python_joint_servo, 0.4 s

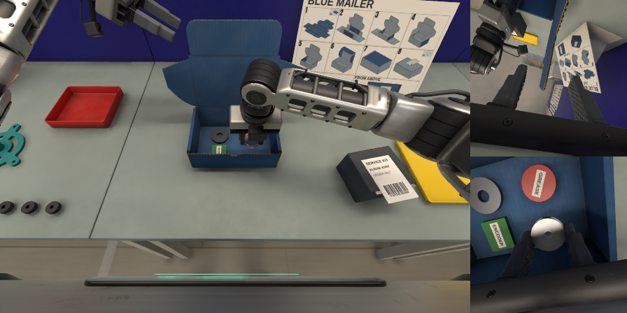R joints 63 22 -80 99 56 -91 74, 437 -44 75, 17 0 -99, 0 -100 0, 39. L joints 71 29 -44 55 111 -92 115, 569 136 292, -6 -85 -53, 100 -2 -8, 55. Torso joints 484. Base. Head 0 57. Camera 110 0 503, 54 0 -84, 0 -100 0
right.servo_j([1.099, 0.383, -1.389, 1.727, 0.974, -1.584, 1.283])
right.gripper.move(0.039)
left.servo_j([1.244, 0.514, -0.764, 0.956, 1.934, -1.612, 2.013])
left.gripper.move(0.055)
torso.move(0.484)
base.move(0.000, 0.000, 0.000)
head.move(0.001, 1.001)

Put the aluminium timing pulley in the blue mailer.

right.servo_j([1.015, 0.358, -1.436, 1.632, 0.885, -1.474, 1.257])
right.gripper.move(0.000)
left.servo_j([1.179, 0.454, -0.778, 1.013, 1.896, -1.505, 2.053])
